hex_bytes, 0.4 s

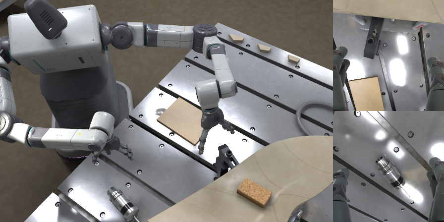R -282 1323 774, 0 100 -1, 99 0 14, 126, tips 0 -75 146, 12 74 147, -12 74 147. L 128 1215 779, 17 96 -21, -79 0 -61, 126, tips 0 75 145, 12 -74 147, -12 -74 147. Camera 1540, -4 80 60, 100 5 0

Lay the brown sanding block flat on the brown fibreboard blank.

7FE8018058008007FF00080080080080080080080080080085980180C7FB81B7E00008007F380080080D80080080D800
